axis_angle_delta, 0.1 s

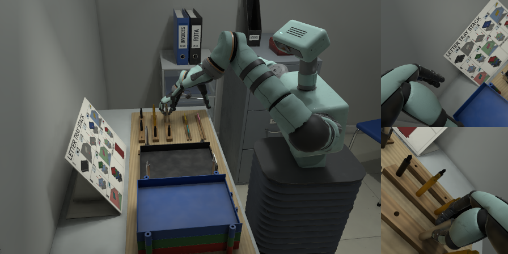R 570 -350 83, 0 0 -100, 100 7 0, 7, tips 13 31 104, 18 50 105, 4 50 105. L 498 251 447, 0 0 -100, -100 0 0, 81, tips 13 10 103, 18 -89 104, 3 -90 105. Base. Camera 564 1072 888, -7 -85 -53, -100 6 3

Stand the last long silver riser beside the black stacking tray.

right position: 0.0 0.1 0.8; gripper: 0.0; thumb: 0.1 0.5 -0.2; index: 0.0 -0.5 -0.1; middle: 0.0 -0.2 -0.1
left position: 0.0 0.0 0.0
base: 0.0 0.0 0.0
